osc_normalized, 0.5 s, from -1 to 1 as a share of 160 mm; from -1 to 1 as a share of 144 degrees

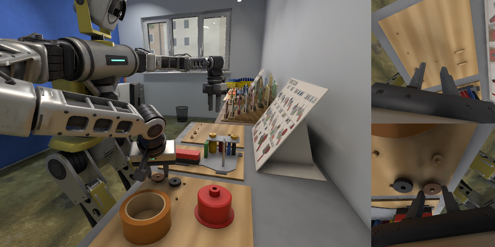R 313 -152 23, -16 43 -89, -94 -35 0, 38. L 404 290 121, 0 1 -100, 85 -53 0, 33. Base. Camera 542 -583 323, -29 91 -30, 95 30 -2

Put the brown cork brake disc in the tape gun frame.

[0.026, 0.019, 0.117, 0.000, 0.000, 0.000, 0.49, 0.000, 0.000, 0.000, 0.000, 0.000, 0.000, 0.40, 0.000, 0.000, 0.000]
